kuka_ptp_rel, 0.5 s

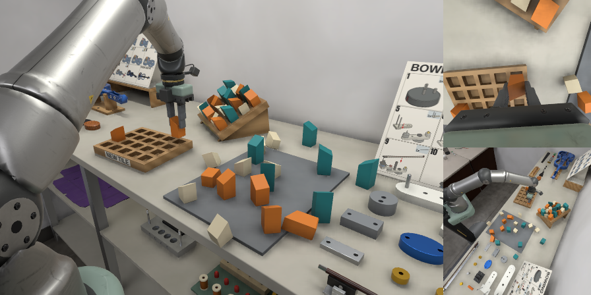R joints 37 57 15 57 -13 68 36, 632 -337 91, -1 1 -100, -86 -51 0, 31. Torso joints 544. Base. Camera -256 -128 406, 85 -34 -41, -38 -92 -4

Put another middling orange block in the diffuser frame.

PTP_REL {A1 -0.23, A2 2.15, A3 -0.57, A4 0.83, A5 -0.11, A6 -3.00, A7 0.14}
GRIP(21.0)
